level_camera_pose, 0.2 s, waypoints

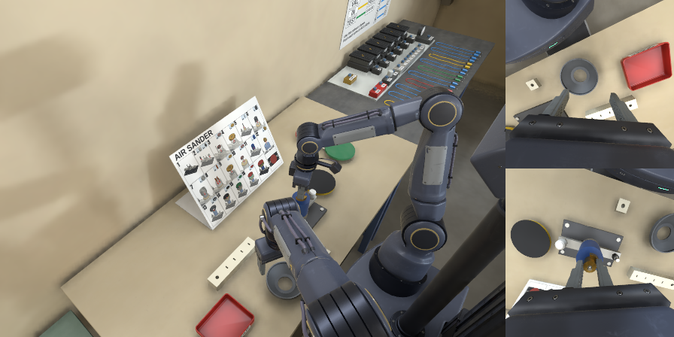R 150 812 683, 1 100 0, -33 0 -95, 24. L 59 819 436, 0 100 0, -93 0 -38, 77. Base. Camera 969, -1 72 70, 100 1 0
R538703421501600500467500405024 L515705359500600500407500462077 B500500500

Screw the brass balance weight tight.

R537703421501600501427501432013
